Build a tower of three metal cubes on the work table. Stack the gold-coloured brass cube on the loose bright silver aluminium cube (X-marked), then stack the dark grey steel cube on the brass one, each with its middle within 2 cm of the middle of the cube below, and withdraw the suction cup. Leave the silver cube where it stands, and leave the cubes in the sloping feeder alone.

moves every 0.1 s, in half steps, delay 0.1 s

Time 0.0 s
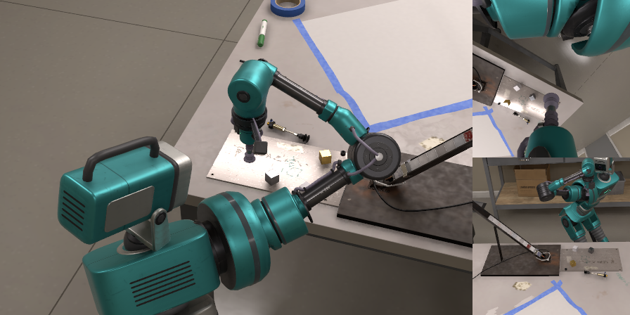C542 R498773547500600500410501456040e559761535

hold
R505504509500502500500e502504496
R516508523500508500500e507508489
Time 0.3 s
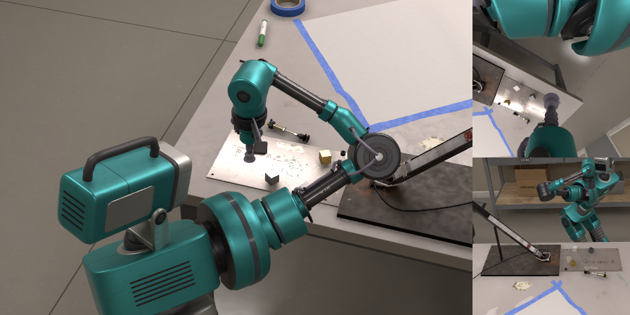C542 R498774547501600500410501456040e559761535

R530516543500514500500e513514483
R542526559500516500500e517522481
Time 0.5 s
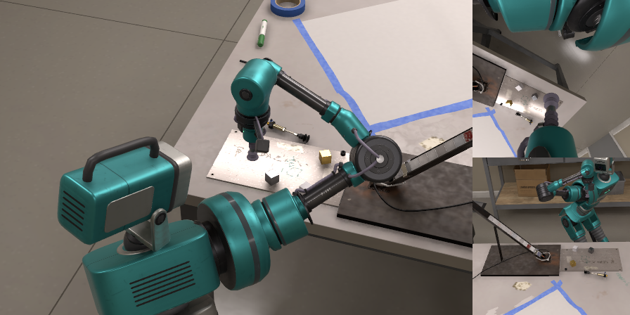C542 R501775552500600500408500461040e561763533

R550536573500520500500e515524482
R553540580502522499500e511510475
